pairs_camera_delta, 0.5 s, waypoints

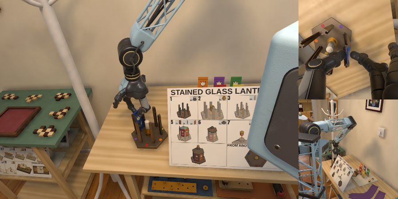R -53 49 867, 5 76 65, -78 -38 49, 9, tips 0 -17 175, 30 103 172, 0 15 177, -30 100 173. Camera 680, -13 -79 -60

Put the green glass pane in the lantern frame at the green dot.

position x=+13 y=-31 z=-14 rotation rx=+0.2 ry=+2.0 rz=+1.3 grip=+6 thumb thumb_x=+0 thumb_y=-3 thumb_z=+0 index index_x=+0 index_y=+20 index_z=-14 middle middle_x=+0 middle_y=+3 middle_z=+0 ring ring_x=+0 ring_y=+24 ring_z=-15
